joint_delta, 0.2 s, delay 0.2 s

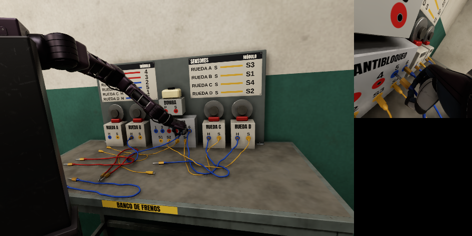R joints 75 34 142 83 0 -23 -78, 228 -647 92, 24 -22 -95, -41 -90 11, 1, tips 15 28 91, 16 46 92, 5 38 52, -8 36 47, -18 35 43. Torso joints 884. Base. Camera -688 -198 423, 88 -41 -22, -44 -90 -7

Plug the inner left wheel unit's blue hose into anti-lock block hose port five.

R501501499494498506501499t500508497i501494497m500500500r500500500l500500500 B500500500
